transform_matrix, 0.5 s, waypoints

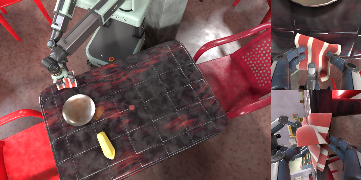R 650 -7 713, 67 71 -23, -15 -17 -97, 69, tips 0 -44 146, 12 43 146, -12 43 147. L 683 16 740, -1 1 -100, 72 -69 -1, 56, tips 0 37 145, 12 -36 146, -12 -36 146. Camera 939 591 1860, -31 -13 -94, -38 92 0
right matrix: 0.729 -0.152 0.668 0.650 -0.685 -0.167 0.709 -0.007 0.003 -0.974 -0.225 0.713; gripper: 0.069; thumb: 0.000 -0.044 0.146; index: 0.012 0.043 0.146; middle: -0.012 0.043 0.147
left matrix: 0.689 0.725 -0.007 0.683 0.725 -0.689 0.009 0.016 0.002 -0.012 -1.000 0.740; gripper: 0.056; thumb: 0.000 0.037 0.145; index: 0.012 -0.036 0.146; middle: -0.012 -0.036 0.146

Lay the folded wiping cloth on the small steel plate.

right matrix: 0.729 -0.152 0.668 0.651 -0.685 -0.166 0.709 -0.008 0.003 -0.974 -0.226 0.713; gripper: 0.070
left matrix: 0.689 0.725 0.000 0.683 0.725 -0.689 -0.001 0.014 -0.001 0.001 -1.000 0.734; thumb: 0.000 0.037 0.146; index: 0.012 -0.035 0.147; middle: -0.012 -0.035 0.147
